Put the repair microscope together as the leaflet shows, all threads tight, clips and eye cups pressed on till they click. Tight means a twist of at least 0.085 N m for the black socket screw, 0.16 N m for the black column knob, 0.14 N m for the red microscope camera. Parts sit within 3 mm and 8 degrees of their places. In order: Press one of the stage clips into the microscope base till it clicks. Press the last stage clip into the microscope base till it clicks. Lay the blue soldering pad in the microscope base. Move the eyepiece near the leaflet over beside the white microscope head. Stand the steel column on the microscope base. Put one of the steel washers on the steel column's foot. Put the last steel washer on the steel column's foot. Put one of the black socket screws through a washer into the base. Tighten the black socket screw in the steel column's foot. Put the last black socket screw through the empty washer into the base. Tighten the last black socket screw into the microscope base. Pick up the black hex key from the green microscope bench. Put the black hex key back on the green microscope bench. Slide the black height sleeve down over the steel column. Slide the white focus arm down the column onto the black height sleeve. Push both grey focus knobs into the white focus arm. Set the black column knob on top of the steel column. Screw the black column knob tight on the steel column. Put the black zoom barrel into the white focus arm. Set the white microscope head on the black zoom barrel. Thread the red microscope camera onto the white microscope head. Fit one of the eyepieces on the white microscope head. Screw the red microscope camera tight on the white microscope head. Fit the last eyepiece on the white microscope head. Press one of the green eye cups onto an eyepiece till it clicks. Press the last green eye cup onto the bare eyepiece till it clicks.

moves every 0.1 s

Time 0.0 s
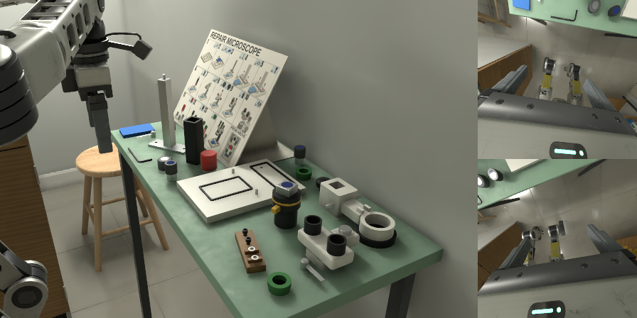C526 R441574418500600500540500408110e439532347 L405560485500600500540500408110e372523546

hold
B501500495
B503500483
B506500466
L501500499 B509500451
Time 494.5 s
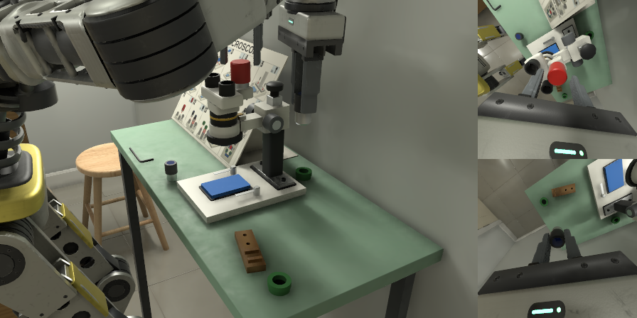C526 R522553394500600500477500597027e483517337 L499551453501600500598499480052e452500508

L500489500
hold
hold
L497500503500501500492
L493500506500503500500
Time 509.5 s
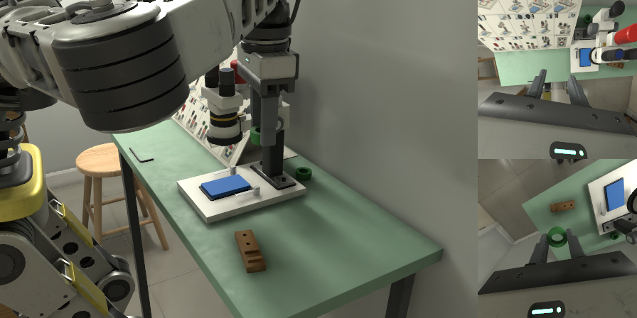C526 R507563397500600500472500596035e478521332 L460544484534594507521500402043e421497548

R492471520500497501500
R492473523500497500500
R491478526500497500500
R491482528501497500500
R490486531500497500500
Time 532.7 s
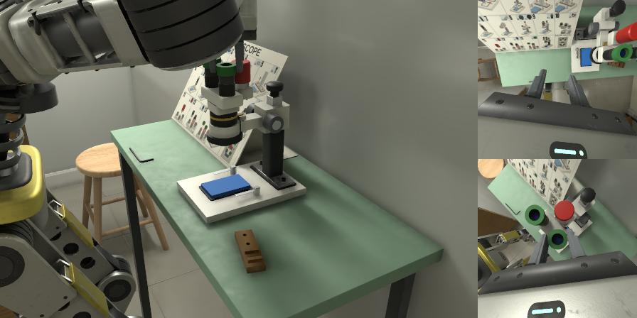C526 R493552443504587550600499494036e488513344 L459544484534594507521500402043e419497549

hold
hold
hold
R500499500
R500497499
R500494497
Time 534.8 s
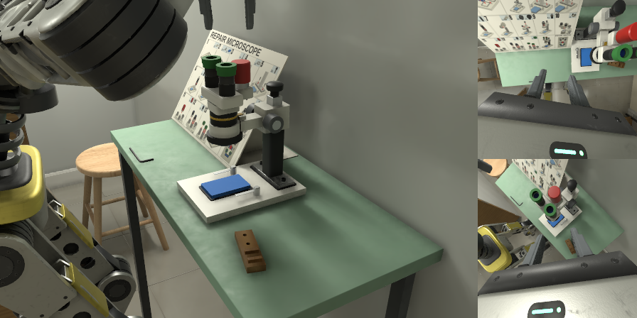C526 R495529421504587549600499494051e477515332 L459544484534594507521500402043e419497549

hold
hold
hold
hold
hold
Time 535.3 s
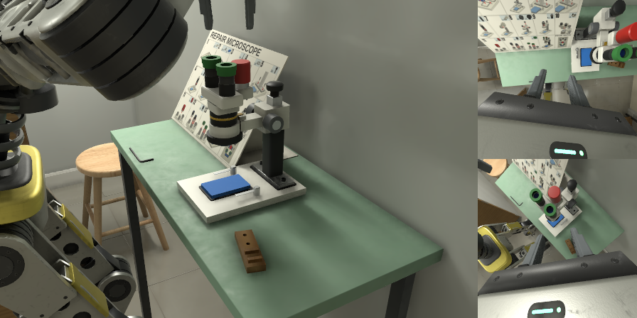C526 R495529421504587549600499494051e477515332 L459544484534594507521500402043e419497549

hold
hold
hold
hold
hold
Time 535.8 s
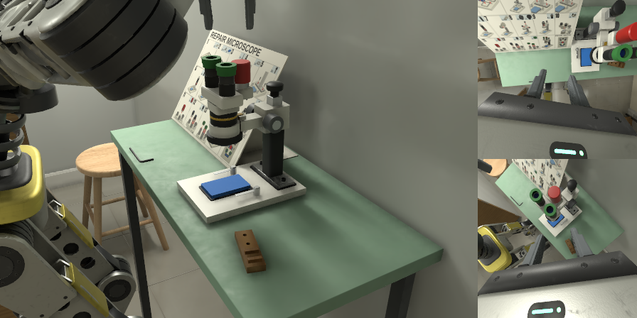C526 R495529421504587549600499494051e477515332 L459544484534594507521500402043e419497549

done
